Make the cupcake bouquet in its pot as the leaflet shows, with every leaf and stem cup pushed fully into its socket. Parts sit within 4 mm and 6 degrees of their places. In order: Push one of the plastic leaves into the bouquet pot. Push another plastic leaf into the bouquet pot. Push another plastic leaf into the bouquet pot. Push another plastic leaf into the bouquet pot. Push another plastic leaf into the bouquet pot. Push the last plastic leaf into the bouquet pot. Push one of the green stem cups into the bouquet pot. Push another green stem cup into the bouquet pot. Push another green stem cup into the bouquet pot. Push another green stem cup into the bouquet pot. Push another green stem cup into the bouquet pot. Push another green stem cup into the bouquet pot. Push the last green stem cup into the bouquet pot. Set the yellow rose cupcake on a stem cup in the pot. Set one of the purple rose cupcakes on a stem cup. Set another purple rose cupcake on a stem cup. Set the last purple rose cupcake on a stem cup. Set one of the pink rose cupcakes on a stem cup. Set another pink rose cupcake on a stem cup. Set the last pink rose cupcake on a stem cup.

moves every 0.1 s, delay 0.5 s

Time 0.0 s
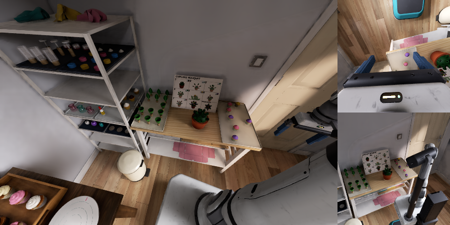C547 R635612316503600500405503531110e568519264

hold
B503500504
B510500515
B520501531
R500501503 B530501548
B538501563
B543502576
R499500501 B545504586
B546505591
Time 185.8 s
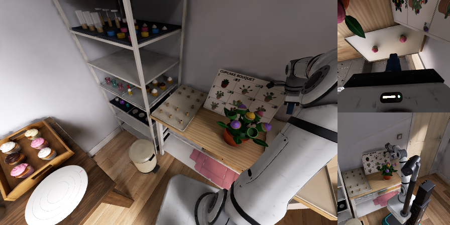C547 R651605351535589472563499577000e578530291

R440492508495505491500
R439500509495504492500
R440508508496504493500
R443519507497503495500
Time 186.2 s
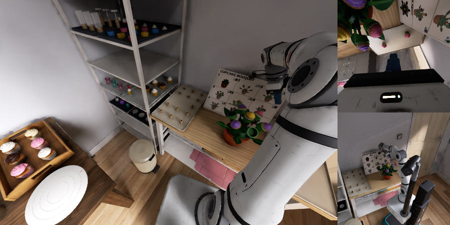C547 R625591354546581463568494573000e563525288

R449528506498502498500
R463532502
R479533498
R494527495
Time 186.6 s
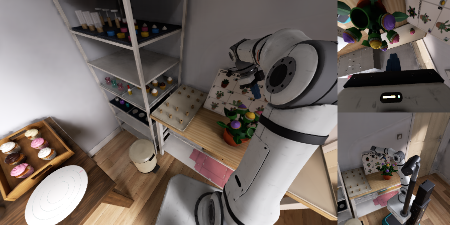C547 R599588357554572455572489569000e553526291

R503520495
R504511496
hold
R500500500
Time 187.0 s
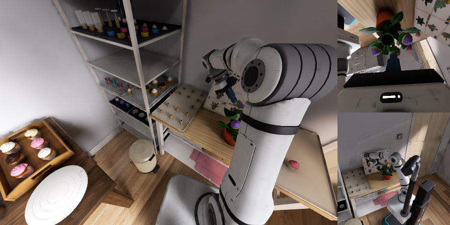C547 R580600358556568453573488567000e548528296

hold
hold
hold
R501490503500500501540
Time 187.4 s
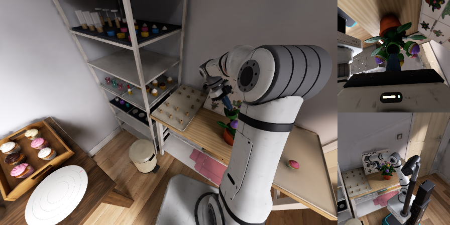C547 R581607356555569452573488567000e548528297

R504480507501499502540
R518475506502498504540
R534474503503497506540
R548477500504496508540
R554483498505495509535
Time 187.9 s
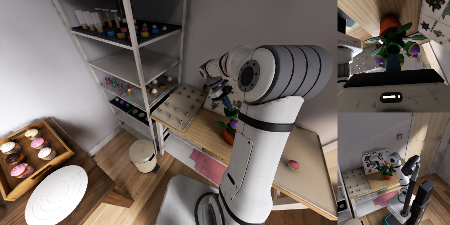C547 R581606357555569452573488567000e548528297

R557491497505496508500
R558497496505496508500
R558504495504496508500
R558508495504496507500
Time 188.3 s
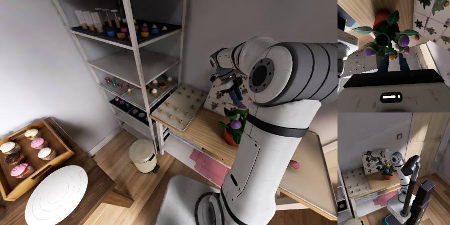C547 R591596359551574457571492569032e551527294

R558513495504496507500
R556517495505496507500
R554521495505496508500
R553525495504495508500
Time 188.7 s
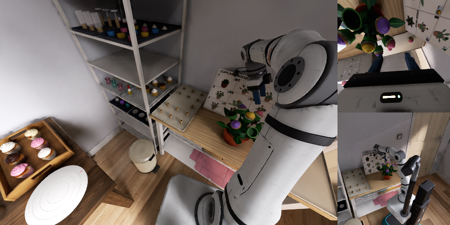C547 R619593358541584466568497574062e563526289

R551531496504496507500
R547536495505496507500
R543540494505496507500
R540544494504496508500
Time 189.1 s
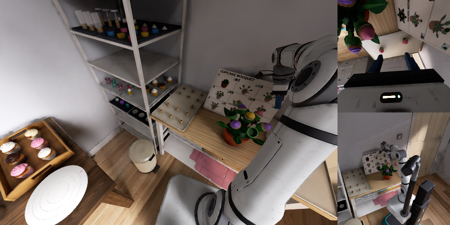C547 R643600356533591474563500577062e575529291

R534548495504496507500
R528550496504497506500
R519544496503498504500
R512536497502498503500
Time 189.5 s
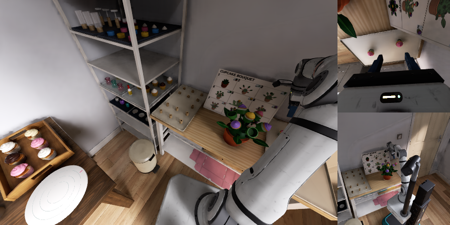C547 R664614354523595481558502581062e589537295

R506527497501499501500
R504519497
R501510498
R500503500
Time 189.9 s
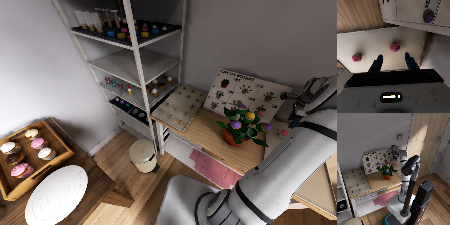C547 R677635352514598487554504584062e602547298

hold
hold
R503509497
R505518495
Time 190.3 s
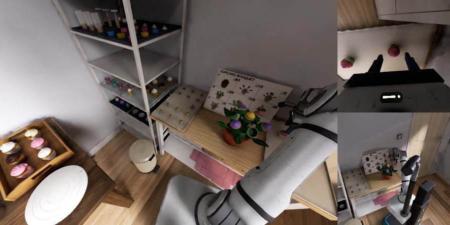C547 R679644351513598487554504584062e606551299

R505522496
R503519498500500500460
R502512499500500500460
R501506499500500500460
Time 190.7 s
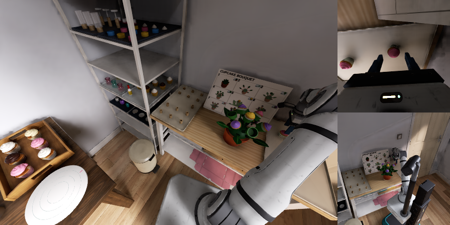C547 R680645351514598488554503584062e606551300

R500501500500500500460
R500499500500500500460
R500500500500500500490
R500500500500500500490
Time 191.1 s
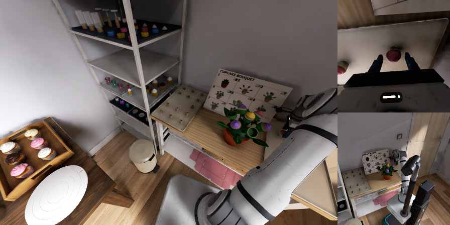C547 R681653350513598487554504584058e609555301

R500499500500500500490
hold
hold
hold
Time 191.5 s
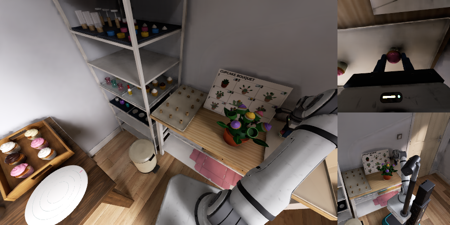C547 R681654350513598487554504584042e609555301

hold
R499490500
R497479500
R492468500499501498500
R488465501498501496500
R490477501498501497500
R497492500
hold
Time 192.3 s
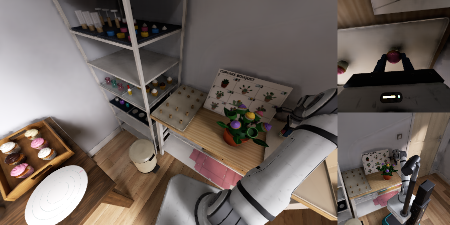C547 R681651350513598487554504584042e608554300

R500500500
R497496500
R487478502498502497500
R475458503496504493500
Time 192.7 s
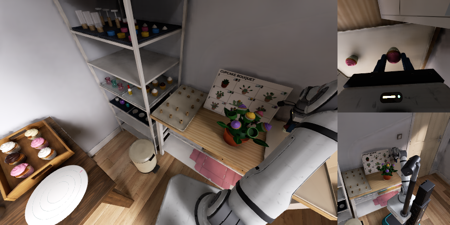C547 R677640350517597485555503583042e603548299

R467448504495504491500
R464450503495504491500
R462454504495504492500
R458455505495504492500
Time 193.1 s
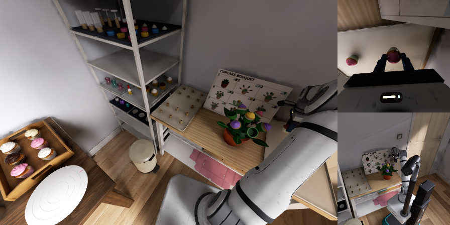C547 R675637350518597484556503583042e600546298

R455458505495505492500
R453461505496505491500
R450466505495504491500
R448469505495504492500
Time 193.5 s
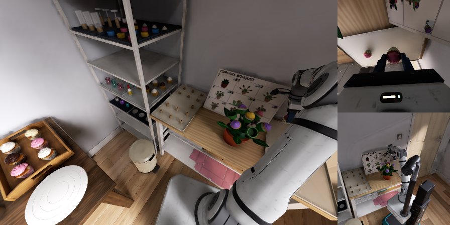C547 R660615352530592476561500579042e585534294

R445474506495504492500
R443479506495505492500
R441485507495505492500
R441491507495505492500
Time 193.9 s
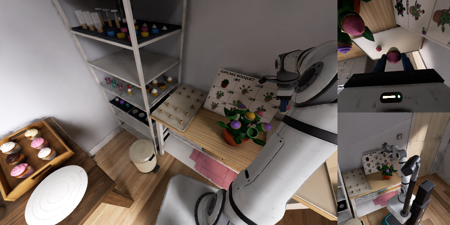C547 R642600354539587470566497575042e574529291

R440499506495504492500
R441508506495504492500
R445519506497503495500
R451529504498502498500
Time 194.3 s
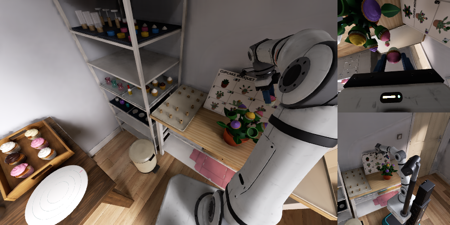C547 R615588356549578460570492571042e560525289

R465533500
R481533498
R496527496
R504519495
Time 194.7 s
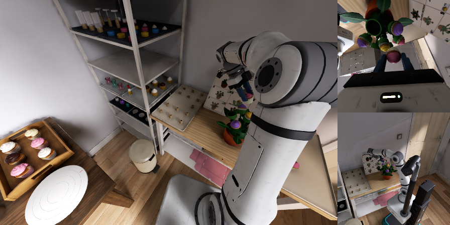C547 R589591358555569453572488568042e551526293

R504510496
R502503498
hold
hold
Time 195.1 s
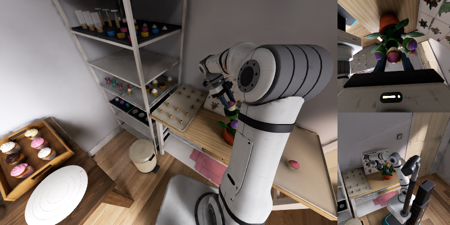C547 R580603358555568452573488567042e548528296

R501502499
R502504498
R504507496
R505509495
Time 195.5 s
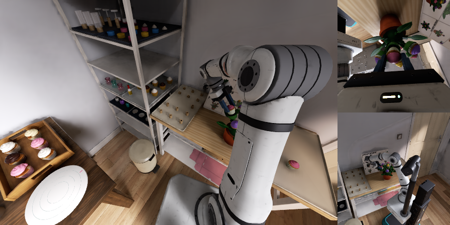C547 R581607356555569452573488567042e548528297

R505509496
R505507497501499500500
R503505498
R502502498500500500514
R501501499500500500512
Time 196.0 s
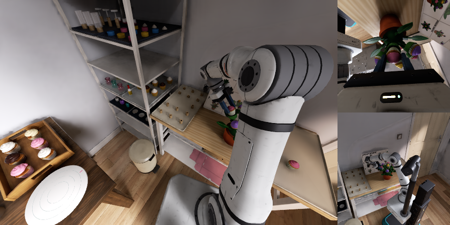C547 R582609355555569452573489567042e549528297

R500501500500500500500
R500500500
hold
hold
